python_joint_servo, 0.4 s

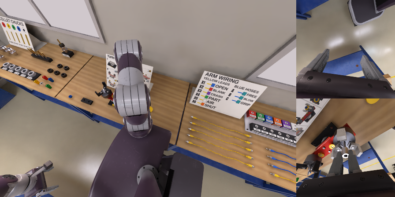R joints 62 0 67 87 28 40 -146, 248 -394 182, 18 31 -94, -87 50 0, 19. L joints 1 15 44 97 0 24 56, 398 195 182, 0 0 -100, -84 54 0, 89. Torso joints 860. Base. Head -69 61. Camera -35 -63 868, 17 -46 -87, -93 -36 0
right.servo_j([1.077, 0.007, 1.172, 1.513, 0.486, 0.703, -2.541])
right.gripper.move(0.019)
left.servo_j([0.021, 0.256, 0.775, 1.689, 0.000, 0.420, 0.983])
left.gripper.move(0.089)
torso.move(0.860)
base.move(0.000, 0.000, 0.000)
head.move(-1.207, 1.058)

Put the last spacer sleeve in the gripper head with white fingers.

right.servo_j([1.076, 0.033, 1.191, 1.494, 0.498, 0.678, -2.559])
right.gripper.move(0.000)
